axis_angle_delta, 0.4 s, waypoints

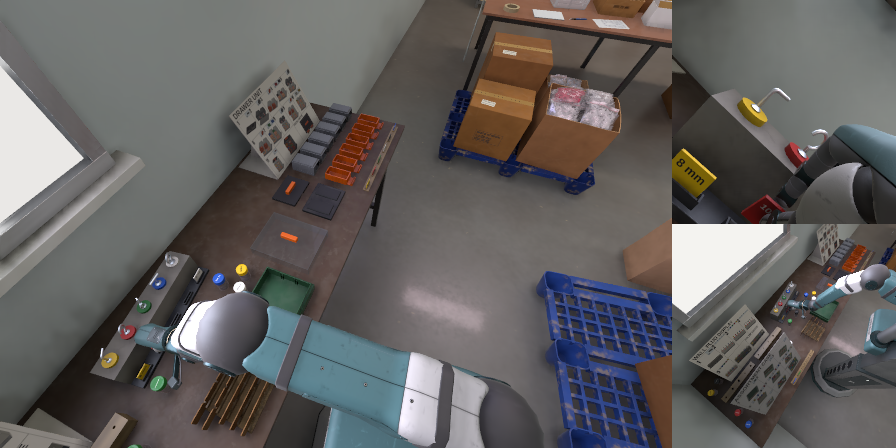R 110 707 64, 5 37 -93, 6 93 37, 0, tips 16 40 125, 16 55 125, 7 44 67. Base. Camera 11 189 910, 56 12 -82, 21 -98 0

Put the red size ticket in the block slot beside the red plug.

position: 0.0 -0.1 -0.8; rotation: -0.13 -0.38 -0.92 0.1; gripper: 0.0; thumb: 0.1 0.5 -0.1; index: 0.1 -0.5 -0.2; middle: 0.0 0.0 0.0
base: 0.0 0.0 0.0
